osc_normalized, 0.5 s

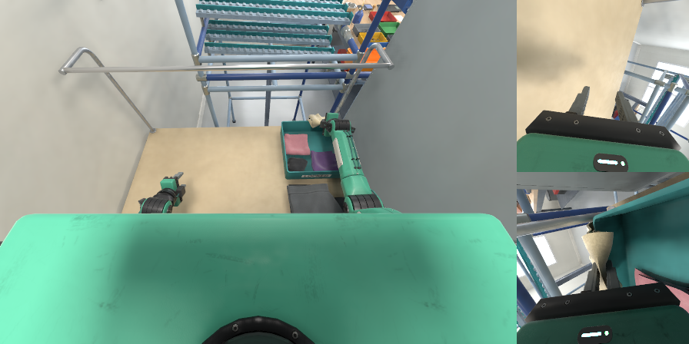R 798 -359 125, 77 -3 -64, -64 2 -77, 13. L 440 339 143, 79 2 -61, 61 1 79, 50. Base. Head 0 62. Camera 118 0 832, 47 0 -88, 0 -100 0

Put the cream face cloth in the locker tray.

[-0.135, -0.024, -0.121, -0.001, 0.148, 0.092, 0.84, 0.000, 0.000, 0.000, 0.000, 0.000, 0.000, 0.09, 0.000, 0.000, 0.000, 0.000, 0.000]
